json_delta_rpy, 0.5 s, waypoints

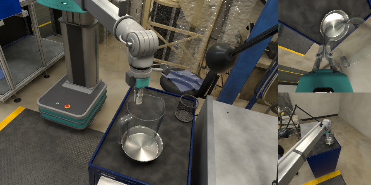R 783 776 188, 9 7 -99, 74 66 12, 2. Camera 1250 860 609, -76 -14 -63, -27 95 12

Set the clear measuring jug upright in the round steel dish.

{"arm": {"position": {"x": 31.9, "y": -4.3, "z": -0.3}, "rotation": {"roll": -0.7, "pitch": 0.8, "yaw": 31.9}, "grip": 0.01}}
